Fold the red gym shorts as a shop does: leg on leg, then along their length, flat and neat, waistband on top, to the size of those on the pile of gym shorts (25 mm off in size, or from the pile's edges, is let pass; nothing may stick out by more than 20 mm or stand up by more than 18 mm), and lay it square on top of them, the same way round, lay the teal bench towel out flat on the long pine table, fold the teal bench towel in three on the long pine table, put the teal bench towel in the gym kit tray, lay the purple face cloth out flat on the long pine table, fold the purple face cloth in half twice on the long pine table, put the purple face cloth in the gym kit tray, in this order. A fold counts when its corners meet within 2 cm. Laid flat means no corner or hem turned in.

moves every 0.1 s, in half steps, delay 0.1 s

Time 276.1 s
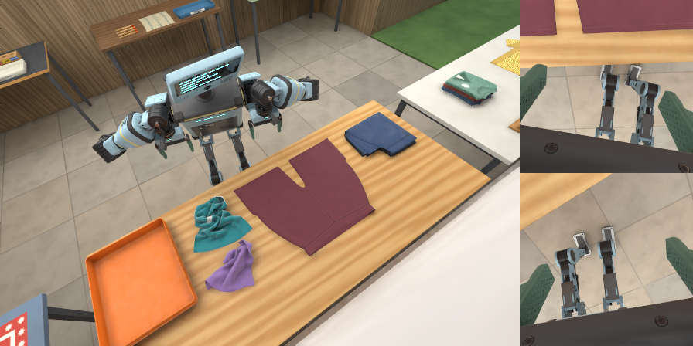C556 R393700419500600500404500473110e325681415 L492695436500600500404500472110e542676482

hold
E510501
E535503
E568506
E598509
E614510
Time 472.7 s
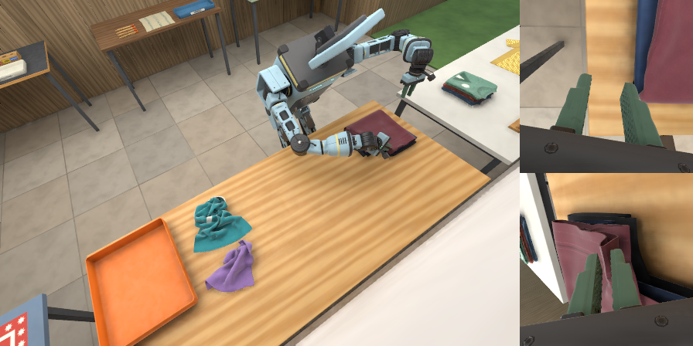C556 R649752454574561528451578461011e532729446 L686729524501600490406498466030e690693605

hold
hold
hold
R499498498 L504504486495496507504
R493498498 L508506469492494512500
R487496498 L507510457490492516500
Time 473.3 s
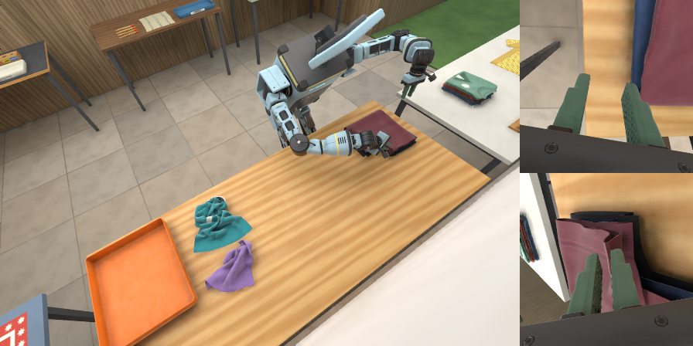C556 R648750454574561528451578461011e531729445 L687730521497599487407493464034e690693604

R483494499 L503512452489492520500
R479490500 L505512451487492522500
R476486503 L505514451486490523504
R471484504 L505518448484490524500
R467480505 L505520445484490524500
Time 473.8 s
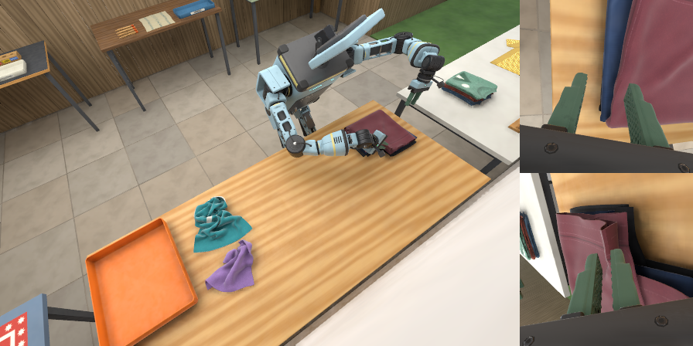C556 R642747454574560528451578461011e526728443 L688734508478594475414469459038e691694597

R464478505 L507522444484490524500
R461476507 L507524441484490524504e505508472
R460478509 L504524441484488524500e505506469
R457478508498500501503 L501526441486490523500
R453478507492502509500e470468484 L502530445491494514500
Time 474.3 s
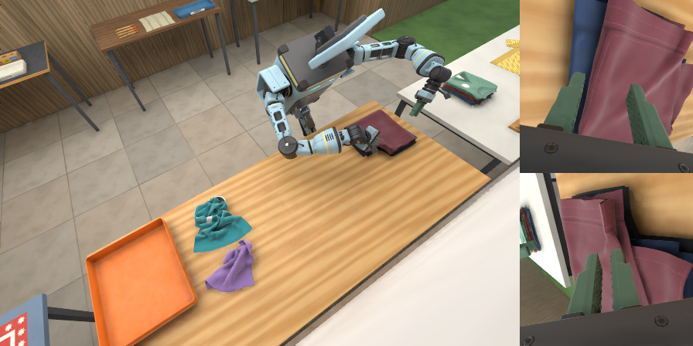C556 R632742456574561528451578461014e516727440 L689740492461583460428445457042e692697589

R450472506486502517493 L505532448
R445474510484502522500 L502534453
R445474513484502522492 L500534457
R448474513485502519500 L500530460
R457478514488502516500 L501524467
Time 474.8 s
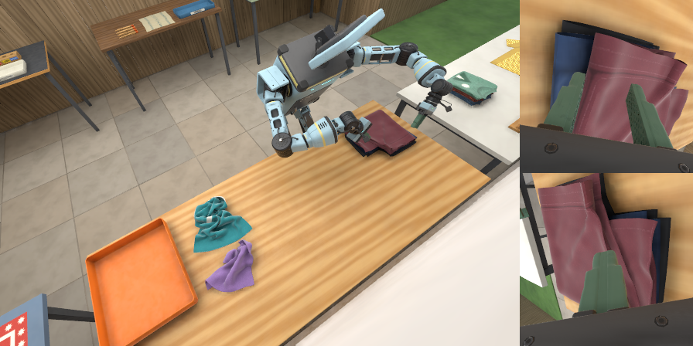C556 R618734459563576516438562452000e510715436 L689749480460581458429443457042e692700577

R473488508 L501516480
hold
hold
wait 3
R501498502
hold
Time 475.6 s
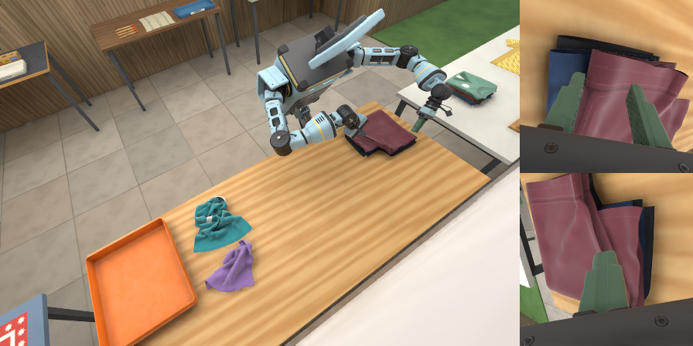C556 R614733460560579514435558451000e509712436 L690751477460582458429443457042e692701575

hold
hold
L496512495
L494524490
L491532487
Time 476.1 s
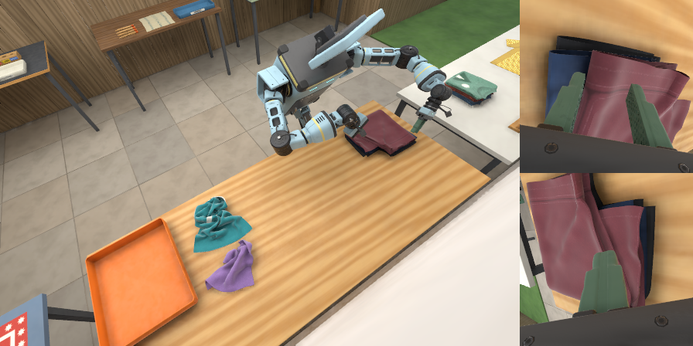C556 R614732460560579514435558451000e509712436 L689753476460582458429443457042e692702574

L492528488
L496518493
hold
hold
hold
L500502500500500500493
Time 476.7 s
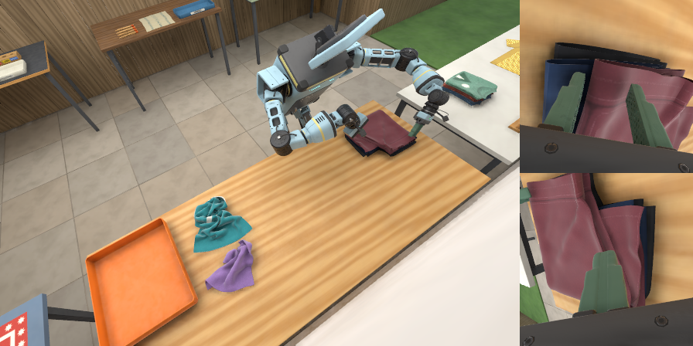C556 R614732460560579514435558451000e509712436 L688757475460582458429444457042e692704572

hold
hold
hold
L502500499500500500490
L502500499500500500493
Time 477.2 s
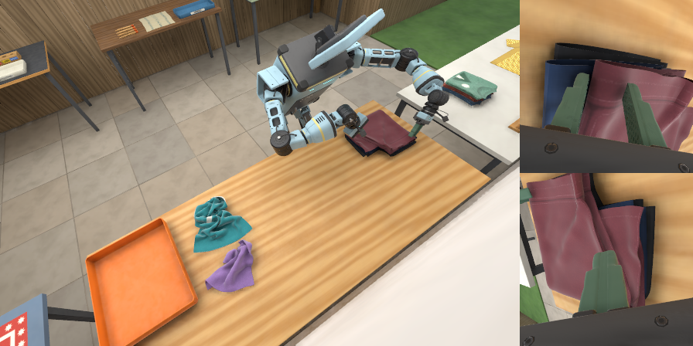C556 R614732460560579514435558451000e509712436 L688757474460582458429444457025e692704572

hold
hold
L501500502500500500490
L500500500500500500490
hold
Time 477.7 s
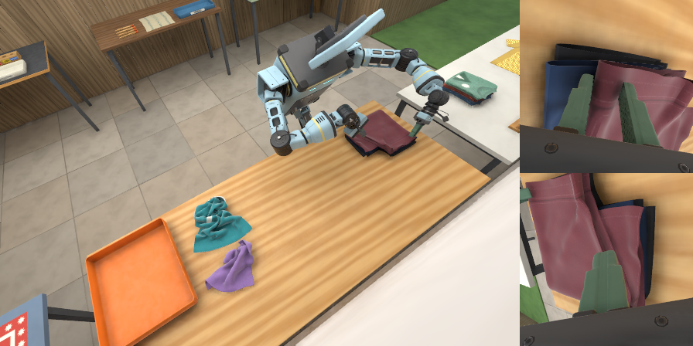C556 R614732460560579514435558451000e509712436 L688757474460582458429444457018e692704572

L500500500500500500503
L500500500500500500495
hold
L500500500
hold
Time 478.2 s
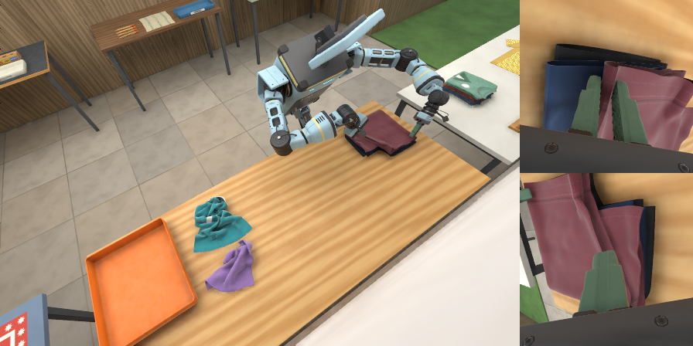C556 R614732460560579514435558451000e509712436 L688757474460582458429444457013e692704572

L500500500500500500494
hold
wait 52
L503500503500498503500
L504500507
L506500510500496506500
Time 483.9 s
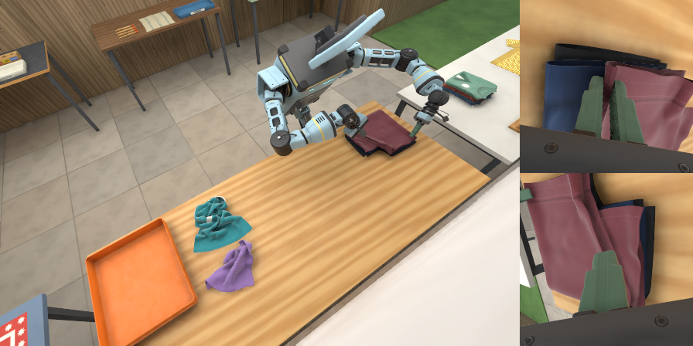C556 R614732460560579514435558451000e509712436 L688757475459581458430443457009e692704573

L505500512498496507500
L506502513498496507500
L509502513500496506500
L509500511501496507500
L509498511501496507500
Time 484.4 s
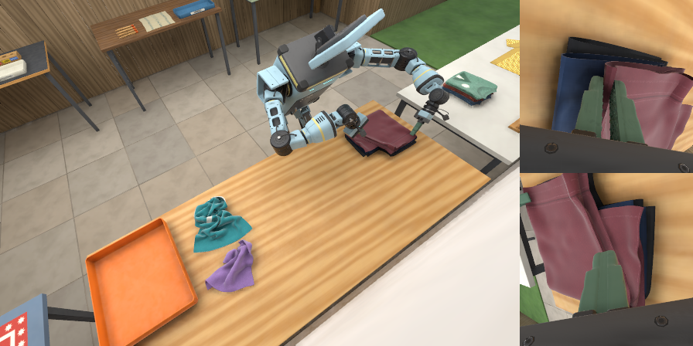C556 R614732460560579514435558451000e509712436 L690758478456578456435439455009e692705576

L506498510500498506500
L506498510498498504500
hold
hold
hold
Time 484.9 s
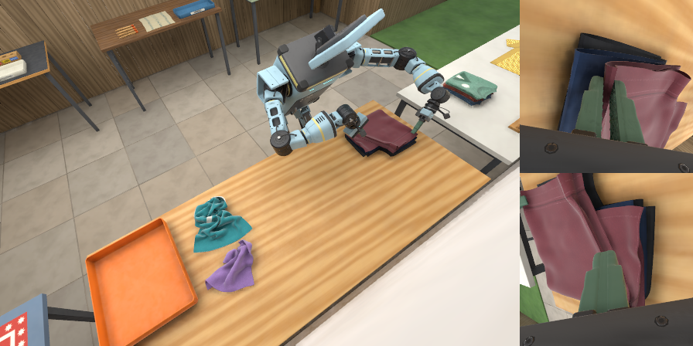C556 R614732460560579514435558451000e509712436 L692757480454576454439436454009e692706578

hold
R521498497
R543498494502500499500
R559500494503500497500
R564504494505498496500
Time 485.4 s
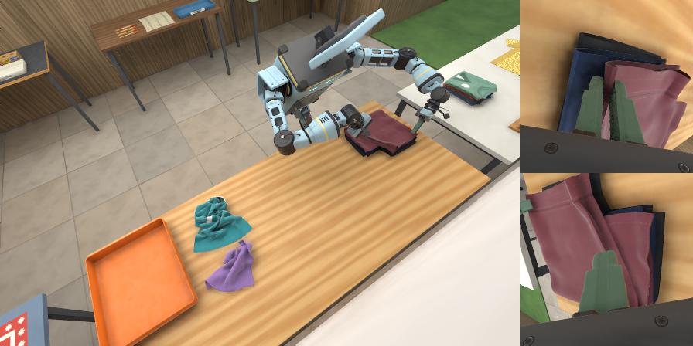C556 R622732459561578515436559451000e516712437 L692757480454576455439436454009e692706578

R568508493505498496500
R571512494505500496500
R572516498505500493500
R571518502505498493500e552508521
R569522503506498495500e554506522
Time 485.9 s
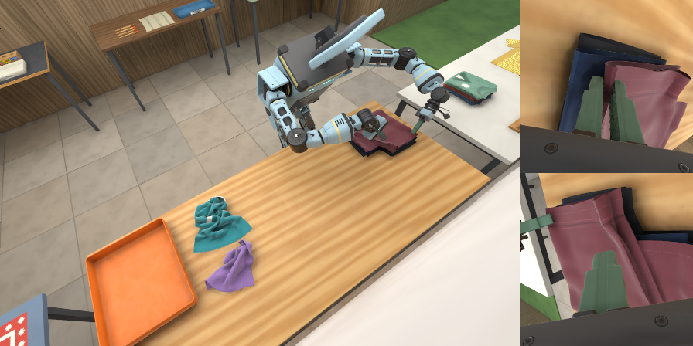C556 R641736458564575520439564453000e532715441 L692757480454576455439436454009e692706578

R569522506505498496500
R567526510503500495500
R566526514503500495500
R561536516
R554544516
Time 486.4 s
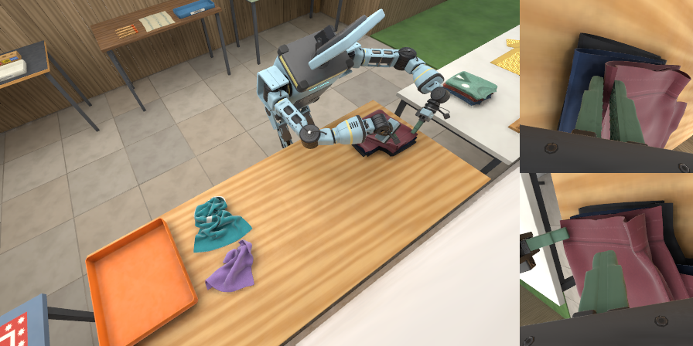C556 R659743461566572524442568455000e547718450 L692757480454576455439436454009e692706578

R546550516
R534548515
R522544513
R512542508
R505524503
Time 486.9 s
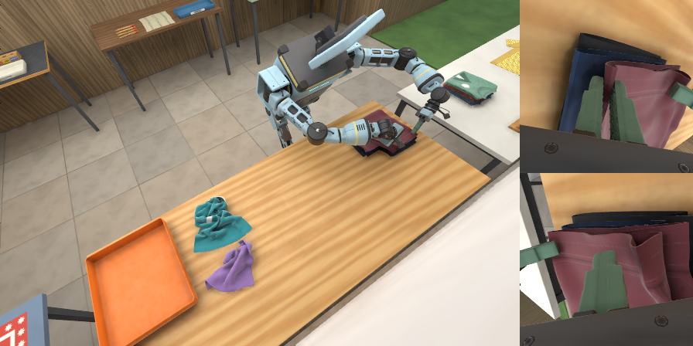C556 R667756465566571523442568455000e554723457 L692757480454576455439436454009e692706578

hold
hold
hold
hold
R493500495
R486500493
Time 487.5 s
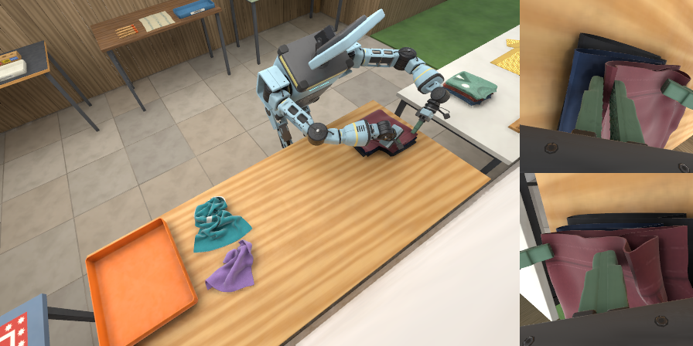C556 R667756464566571523442568455000e554724457 L692757480454576455439436454009e692706578

R485500492e484496488
R486500493
R486500491
R485502492
R486502491
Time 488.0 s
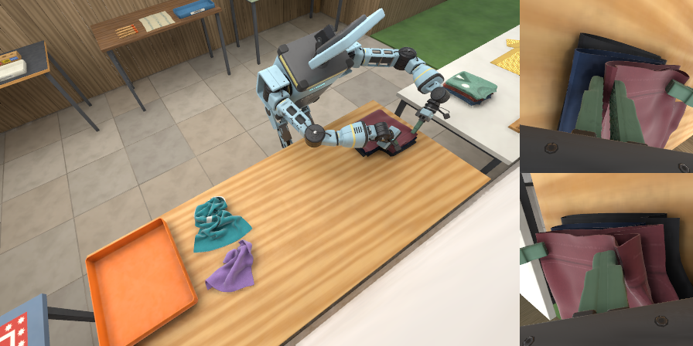C556 R663757462566571523442568455000e550724454 L692757480454576455439436454009e692706578

R489502491
R493502495
hold
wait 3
R497502497
R492504494
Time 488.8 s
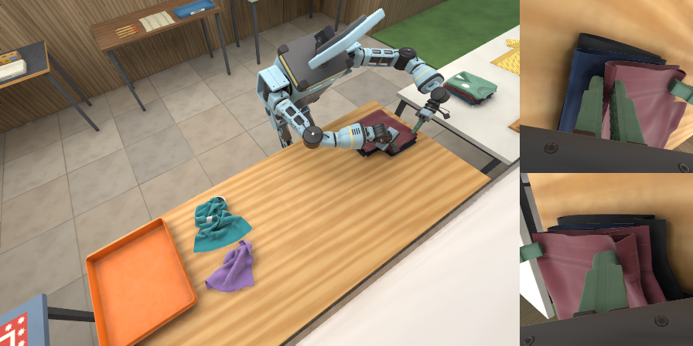C556 R661757461566571523442568455000e548724453 L692757480454576455439436454009e692706578

R488504492
R488504495
R488504495
R488506492
R488504492
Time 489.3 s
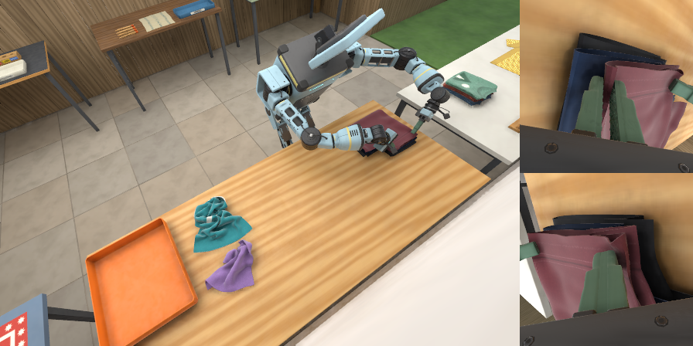C556 R658758459566571523442568455000e545726451 L692757480454576454439436454009e692706578

R489504494
hold
hold
hold
L499500498
L496500498
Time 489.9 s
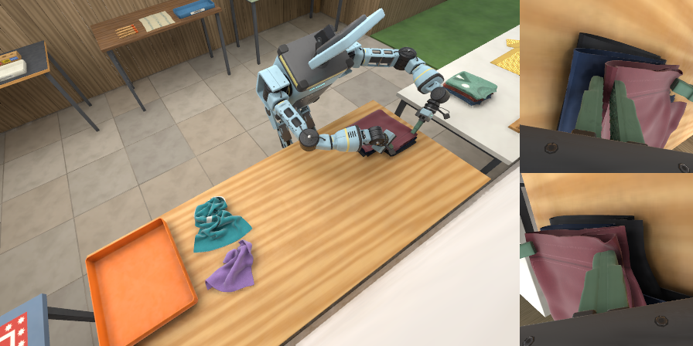C556 R657758458566571523442568455000e543726450 L691757480454576454439436454009e692706578

hold
R499502498 L499500498500500500506
hold
L502500499
hold
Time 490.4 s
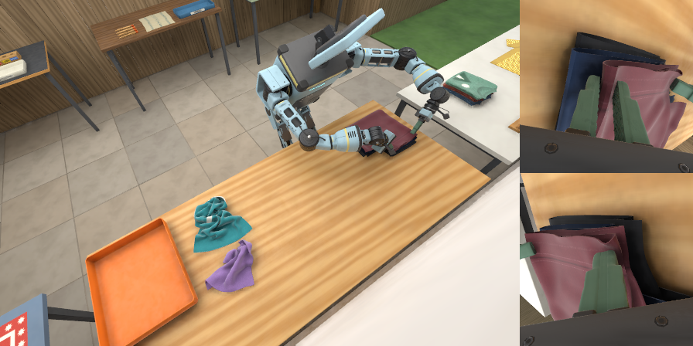C556 R656758458566571523442568455000e543726450 L691757480454576454439436454015e692706577

L500500500501500502507
hold
L500500500500500500506
hold
hold
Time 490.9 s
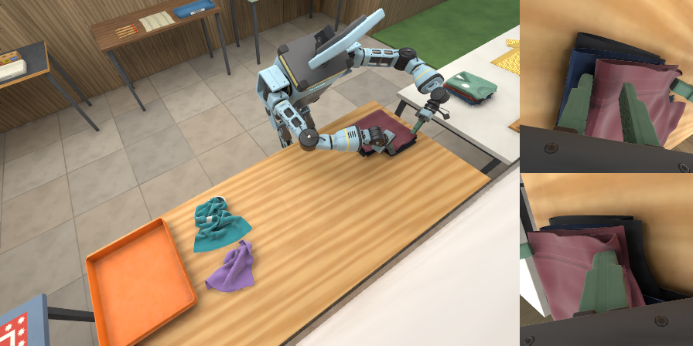C556 R656758458566571523442568455000e543726450 L691757480454576455439436454028e692706577

hold
L509490508
L520480517500500500504
L524472521
L521470521e502482514
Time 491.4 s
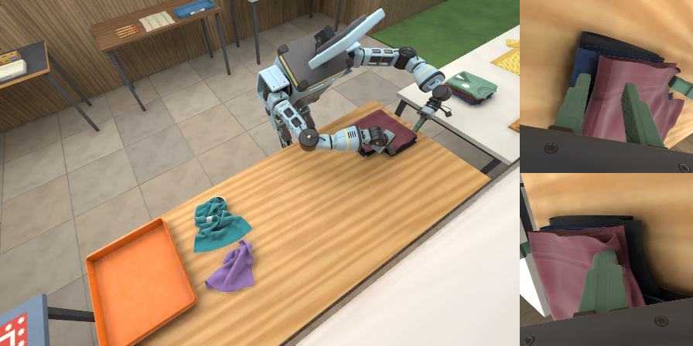C556 R656758458566571523442568455000e543726450 L694754483454576455439436454032e692705579

L518466524
L515464529
L507462536
L502462538
L497468537
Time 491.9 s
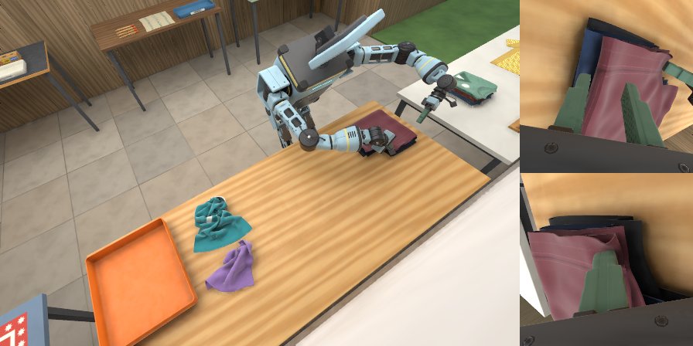C556 R656758458566571523442568455000e543726450 L697744491454576455439436454032e693701587

L494476532
L495486518
hold
hold
L500502500
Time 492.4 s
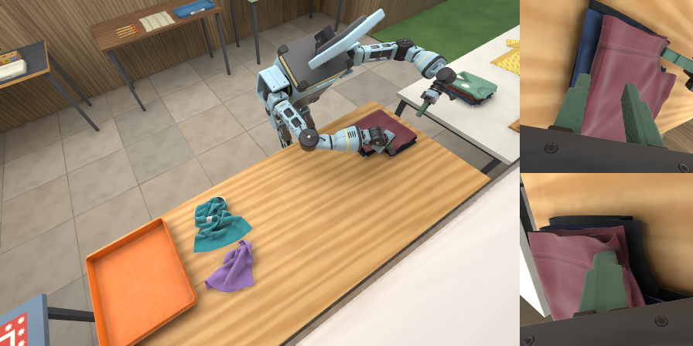C556 R656758458566571523442568455000e543726450 L696740495454576455439436454032e692700592

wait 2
R499504498
R499506498
R497506497
hold
R499506498
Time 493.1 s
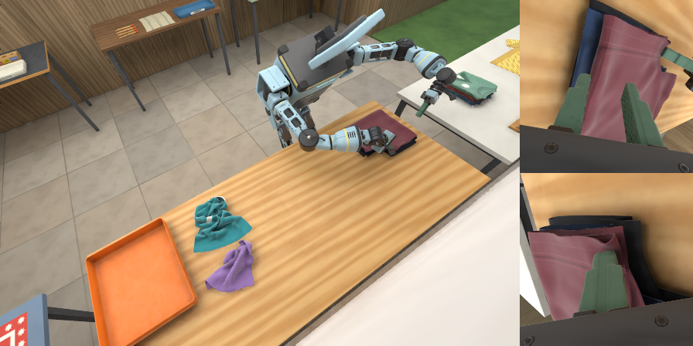C556 R656758458566571523443569455000e543726450 L696741495454576455439436454032e692700592

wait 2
R499502498
R500496500
R500492500
R500490500
R499488498
R499488498
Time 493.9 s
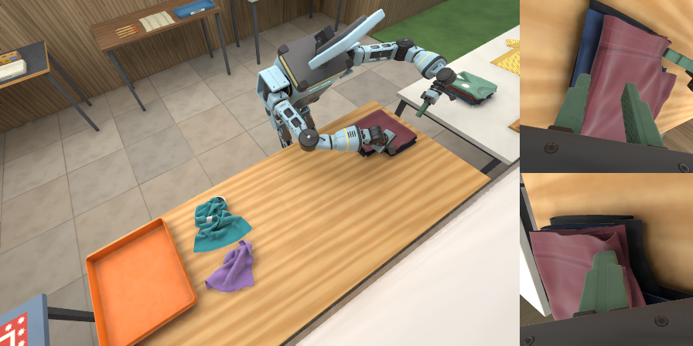C556 R656757458566572523442568455000e543725450 L696741495454576455439436454032e692700592

R500488500
R501490502
R501492502
hold
hold
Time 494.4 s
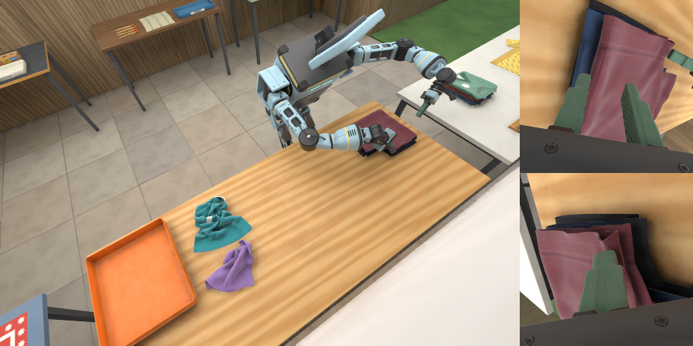C556 R656754458566571523442568455000e543724450 L696741495454576455439436454032e692700592

hold
R486484499500500500514
R472468498500500500515e474482480
R458458497
R452458500500500500509
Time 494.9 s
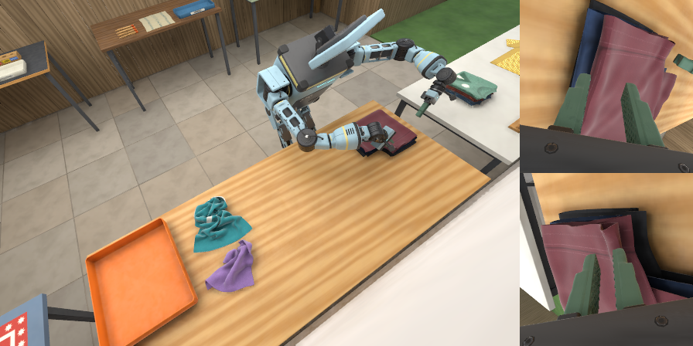C556 R651749458566571523442568455015e538722446 L696740495454576455439436454032e692700592

R446464502
R443468505500500500507
R444476503
R452482502
R473492502
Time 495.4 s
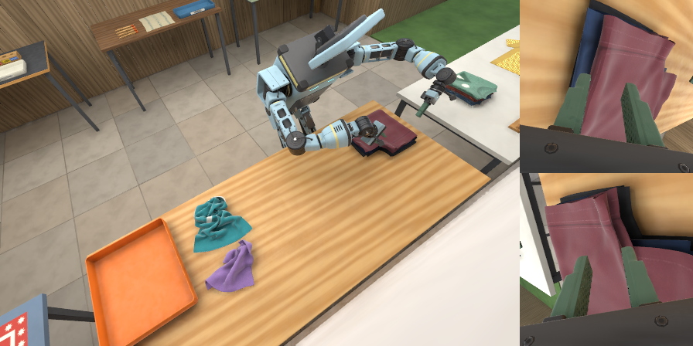C556 R636741458566571522442568455030e525720440 L696741495454576455439436454032e692700592

R491498502
hold
hold
R491496514497500508503 L486494512503502495503
R480492528493500517507 L472490522508504488507
R475488541491502521500e512460495 L463488530510504484500
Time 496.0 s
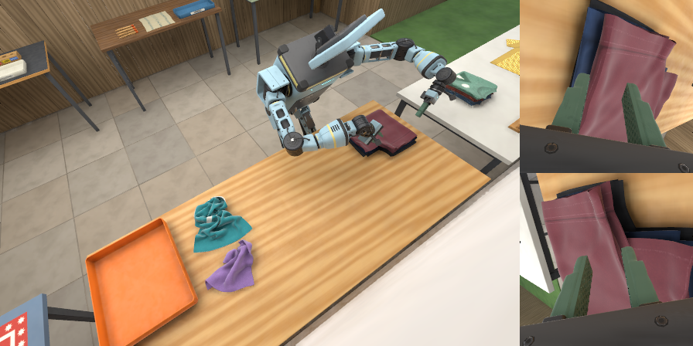C556 R634740461563574522439565454037e525718440 L695740497456578457437438453039e692699594

R472490543491502524505 L457492532513504481504
R470490548491502526500 L451496538514506480500
R468492552490504528505 L448496540514506480505
R472496556489504530500 L445498543514506477500
R473500558489502530506 L437500544514508477506
